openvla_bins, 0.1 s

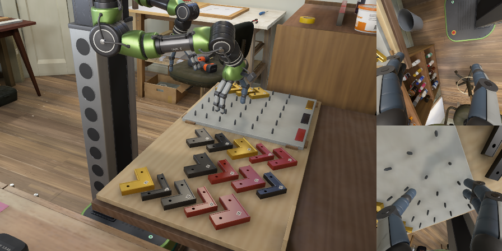R 145 -72 1087, -3 89 46, -75 29 -59, 93, tips 0 -55 145, 12 55 147, -12 55 147. L -21 -253 1434, 16 94 29, -77 -7 63, 126, tips 0 75 145, 12 -74 147, -12 -74 147. Base. Camera 1420, 3 -88 -48

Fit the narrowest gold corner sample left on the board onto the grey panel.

117 135 115 128 127 128 189 128 128 128 128 128 128 128 128 128 128 128 128 128 128 128 255 128 128 128 128 128 128 128 128 128 128 128 128
